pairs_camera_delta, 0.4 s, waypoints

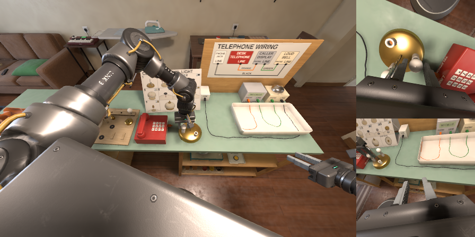R 474 157 482, -24 -20 95, 95 -24 19, 35. L 35 50 735, -1 60 80, -100 6 -6, 42. Base. Head 22 53. Camera 708, 0 -61 -80

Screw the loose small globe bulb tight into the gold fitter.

R: position x=+0 y=+0 z=+0 | L: position x=+0 y=+0 z=+0 rotation rx=+0.5 ry=-26.5 rz=-34.8 | base forward=+0 left=+0 turn_left=+0.0
